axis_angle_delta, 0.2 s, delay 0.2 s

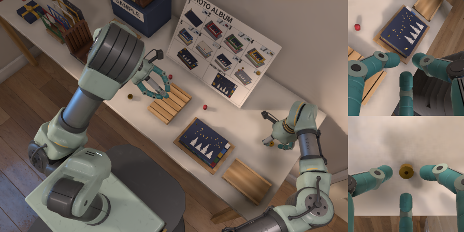R 611 -250 842, 0 0 -100, 87 -50 0, 39, tips 0 -27 147, 24 14 146, -24 14 147. L 408 139 1035, 17 -72 -67, -38 -67 63, 19, tips 0 18 147, 15 -9 147, -15 -9 147. Base. Camera 84 -161 1802, 33 26 -91, 65 -76 2

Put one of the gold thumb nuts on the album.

right position: 0.0 0.0 -1.3; rotation: 0.08 0.74 -0.67 0.1; gripper: 3.9; thumb: 0.0 0.0 0.0; index: 0.0 0.0 0.0; middle: 0.0 0.0 0.0
left position: 0.0 0.0 0.0; gripper: 2.0; thumb: 0.0 0.0 0.0; index: 0.0 0.0 0.0; middle: 0.0 0.0 0.0
base: 0.0 0.0 0.0
